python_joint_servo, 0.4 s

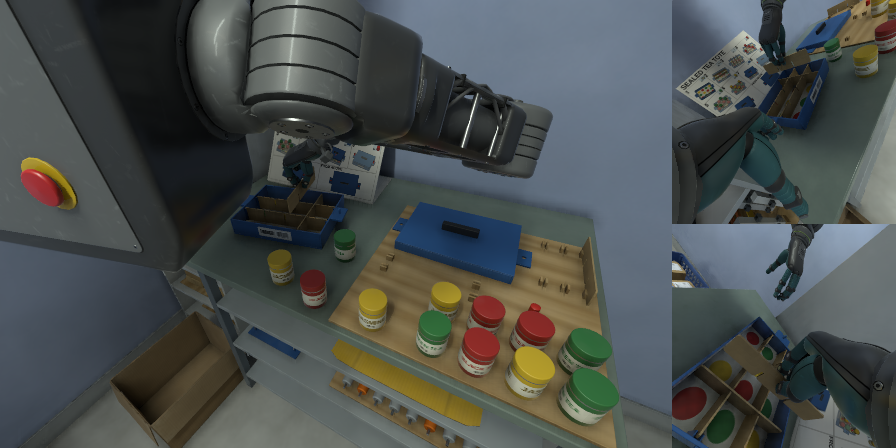R joints 55 48 -78 114 72 -45 -34, 448 -52 130, 25 5 -97, 0 100 5, 0, tips 15 41 124, 24 53 125, 5 53 125, -10 43 56. L joints -44 61 11 142 53 -49 -7, 303 246 114, 0 0 -100, -71 71 0, 96, tips 15 12 123, 21 -106 124, 4 -106 125, -13 -107 122. Torso joints 411. Base. Camera -242 -350 532, 77 23 -59, 26 -97 -5
right.servo_j([0.965, 0.844, -1.361, 1.997, 1.251, -0.777, -0.590])
right.gripper.move(0.000)
right.move_thumb(0.015, 0.041, 0.124)
right.move_index(0.024, 0.053, 0.125)
right.move_middle(0.005, 0.053, 0.125)
right.move_ring(-0.010, 0.043, 0.056)
left.servo_j([-0.766, 1.063, 0.187, 2.483, 0.918, -0.863, -0.123])
left.gripper.move(0.096)
left.move_thumb(0.015, 0.012, 0.123)
left.move_index(0.021, -0.106, 0.124)
left.move_middle(0.004, -0.106, 0.125)
left.move_ring(-0.013, -0.107, 0.122)
torso.move(0.411)
base.move(0.000, 0.000, 0.000)

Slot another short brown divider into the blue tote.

right.servo_j([0.952, 0.702, -1.391, 1.910, 1.182, -0.764, -0.561])
right.move_thumb(0.017, 0.068, 0.110)
right.move_index(0.020, 0.039, 0.118)
right.move_middle(0.005, 0.040, 0.117)
right.move_ring(-0.010, 0.042, 0.056)
left.servo_j([-0.765, 1.062, 0.184, 2.481, 0.918, -0.861, -0.124])
